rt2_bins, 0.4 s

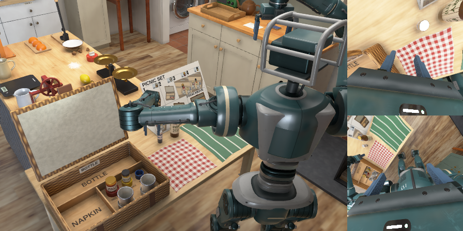R 288 14 636, 0 0 -100, 0 -100 0, 110. L 318 486 132, 3 1 -100, 1 -100 -1, 50. Base. Camera -849 415 1102, 80 -2 -60, -2 -100 1

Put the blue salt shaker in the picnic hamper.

0 128 128 128 128 128 128 0 176 101 124 128 102 136 139 128 128 128
